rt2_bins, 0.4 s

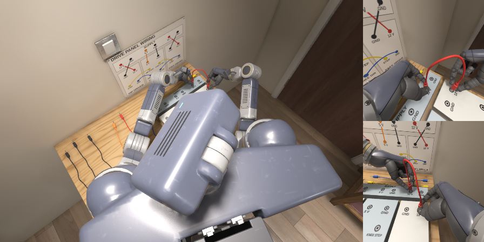R 541 -256 79, -2 54 -84, 100 9 3, 1, tips 16 35 125, 16 58 126, 6 45 64, -10 42 57, -22 42 52. L 595 -180 78, -21 -56 -80, -94 34 1, 1, tips 15 -35 124, 16 -58 126, 7 -45 64, -10 -43 57, -22 -41 52. Base. Camera -44 61 957, 44 -12 -89, -32 -95 -3

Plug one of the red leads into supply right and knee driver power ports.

0 128 128 126 128 128 128 255 128 128 128 128 128 128 128 128 128 128 128 128 128 128 128 128 128 126 128 128 128 253 128 128 128 128 129 127 128 128 128 128 128 128 128 128 128 128 128 128
